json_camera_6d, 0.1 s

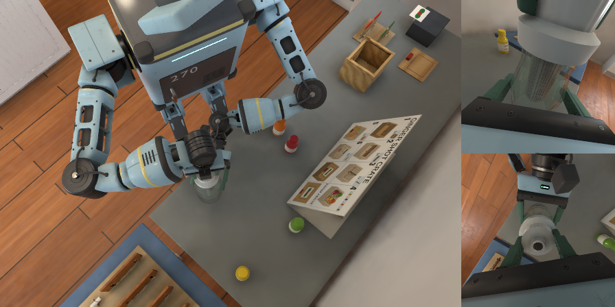R -76 60 1056, 0 36 93, 99 -16 6, 57. L -76 101 1162, -19 98 -2, -98 -19 7, 93. Base. Camera 1219, 0 -37 -93
{"right": {"position": [-0.076, 0.060, 1.056], "rotation": [-0.172, -0.920, 0.353, 0.985, -0.159, 0.064], "gripper": 0.057}, "left": {"position": [-0.076, 0.101, 1.162], "rotation": [-0.066, -0.032, -0.997, -0.979, -0.192, 0.071], "gripper": 0.093}, "base": [0.000, 0.000, 0.000]}

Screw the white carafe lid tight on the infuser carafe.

{"right": {"position": [-0.076, 0.061, 1.059], "rotation": [-0.059, -0.929, 0.366, 0.998, -0.054, 0.024], "gripper": 0.047}, "left": {"position": [-0.076, 0.102, 1.161], "rotation": [-0.067, -0.029, -0.997, -0.979, -0.192, 0.071], "gripper": 0.084}, "base": [0.000, 0.000, 0.000]}
